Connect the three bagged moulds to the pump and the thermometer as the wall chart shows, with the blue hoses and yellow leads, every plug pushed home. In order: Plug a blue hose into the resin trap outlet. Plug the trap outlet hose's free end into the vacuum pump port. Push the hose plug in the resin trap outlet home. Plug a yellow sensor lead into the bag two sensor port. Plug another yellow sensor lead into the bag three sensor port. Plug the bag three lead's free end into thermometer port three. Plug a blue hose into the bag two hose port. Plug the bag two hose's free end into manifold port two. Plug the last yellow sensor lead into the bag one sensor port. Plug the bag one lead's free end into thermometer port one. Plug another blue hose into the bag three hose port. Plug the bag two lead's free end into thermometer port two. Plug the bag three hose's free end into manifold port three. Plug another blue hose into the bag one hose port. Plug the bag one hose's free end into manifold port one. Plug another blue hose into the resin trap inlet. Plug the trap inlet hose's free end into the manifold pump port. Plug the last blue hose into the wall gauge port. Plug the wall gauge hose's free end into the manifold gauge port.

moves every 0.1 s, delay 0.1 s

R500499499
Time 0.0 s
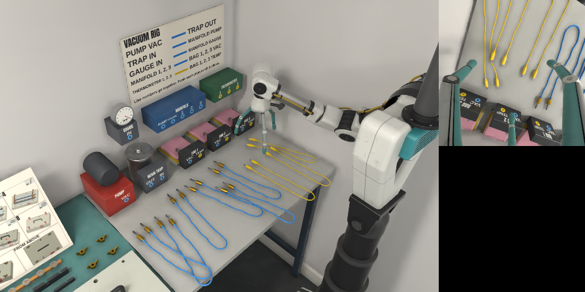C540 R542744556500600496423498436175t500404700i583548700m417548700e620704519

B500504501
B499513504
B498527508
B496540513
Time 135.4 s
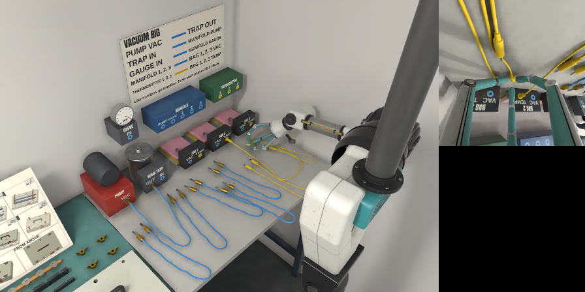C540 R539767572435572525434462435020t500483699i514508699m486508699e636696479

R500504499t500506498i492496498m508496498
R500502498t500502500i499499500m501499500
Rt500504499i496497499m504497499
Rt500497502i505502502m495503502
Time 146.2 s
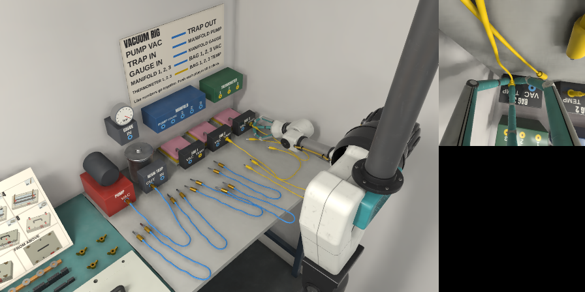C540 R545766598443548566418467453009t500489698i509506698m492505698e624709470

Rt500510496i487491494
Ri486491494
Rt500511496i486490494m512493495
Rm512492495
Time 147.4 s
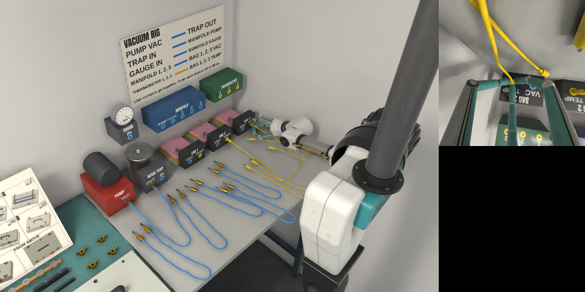C540 R544765599443548566418467453006t500489698i509505698m494505697e624708472

R495499504
R494499505
R494499505
R493499506
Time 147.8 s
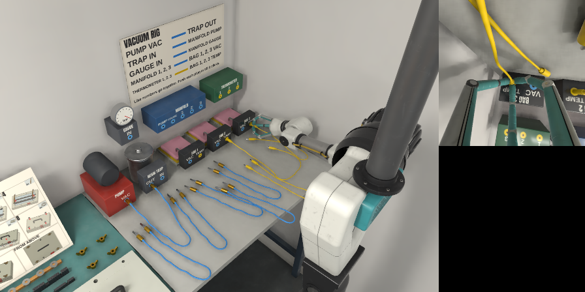C540 R543765599443548566418467453006t500489698i510505698m495505697e623708472

R493499506
Ri473483486m520485490
hold
Ri472485487m523485488
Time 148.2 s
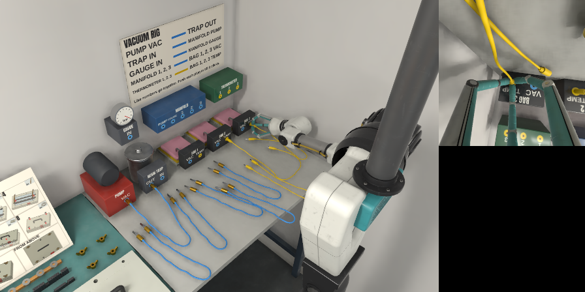C540 R542765600443548566418467453006t500489698i510505698m495504696e622707473

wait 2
R497500501
R498500500
R499500498
R501500497
R502500496
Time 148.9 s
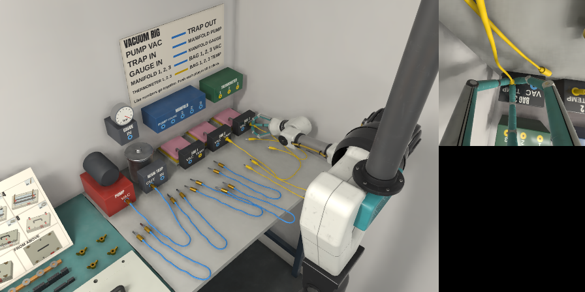C540 R542765600443548566418467453006t500490697i509505698m495505697e622707473

R503500495t500520492i474483486m524485487
R503499495
hold
hold
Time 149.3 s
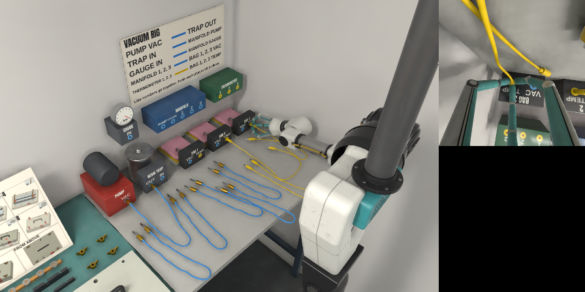C540 R543765600442548566418467453006t500490697i509506698m494505697e623708472

hold
R501500497
R500500498t500515494i481486490m519489491
Rt500505498i493495497m507496497
Rt500499500i501500500m499500500
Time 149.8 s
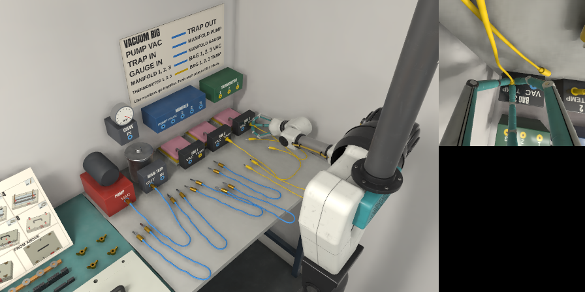C540 R543765600442548566418467453006t500490697i509506698m494505697e623708472

Rt500499500i501501500m499501500
Rt500498500i501501500m499501500
Rt500498500i502500500m499501500
Rt500498500i502500500m499500500
Rt500499500
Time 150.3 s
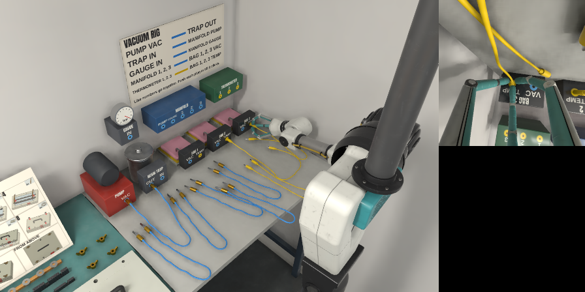C540 R543765600443548566418467453013t500486698i512508699m491507697e623708472

Rt500501500m499500500
Rt500501500
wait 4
R499497497m501500500
hold
Rt500499500i501501500m498501500
Rt500498500m496501500
hold
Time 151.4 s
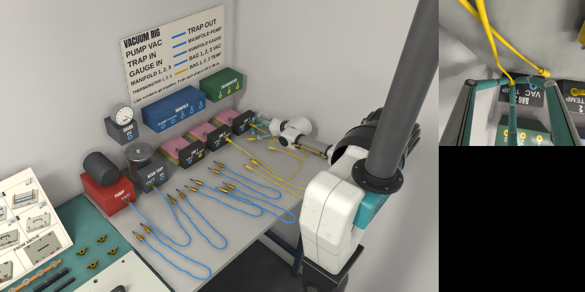C540 R543765600443548566418467453015t500486698i513508699m491507697e623708472

Rt500498501i501500500m497501501
Rt500498501i502500500
R500495497t500498501m498501501
R502490495499499500500i501500501m498500501e506497502
R504485493498499499500t500498501i501501501m498501501e512494502
